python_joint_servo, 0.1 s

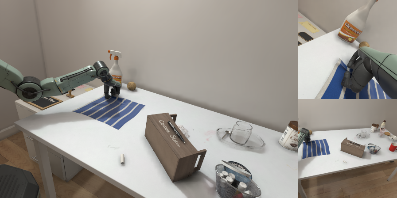R joints -12 39 72 21 -79 -33, 754 229 -5, 0 0 -100, 69 72 0, 6, tips 23 39 126, 24 75 128, 8 52 78, -14 49 70. Torso joints 459. Camera 619 -789 510, 33 83 -44, 94 -31 12
arm.servo_j([-0.206, 0.675, 1.252, 0.359, -1.384, -0.572])
arm.gripper.move(0.006)
arm.move_thumb(0.023, 0.039, 0.126)
arm.move_index(0.024, 0.075, 0.128)
arm.move_middle(0.008, 0.052, 0.078)
arm.move_ring(-0.014, 0.049, 0.070)
torso.move(0.459)

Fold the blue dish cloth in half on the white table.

arm.servo_j([-0.202, 0.666, 1.260, 0.359, -1.387, -0.575])
arm.gripper.move(0.002)
arm.move_thumb(0.023, 0.042, 0.126)
arm.move_index(0.024, 0.072, 0.128)
arm.move_middle(0.008, 0.053, 0.076)
arm.move_ring(-0.014, 0.050, 0.068)
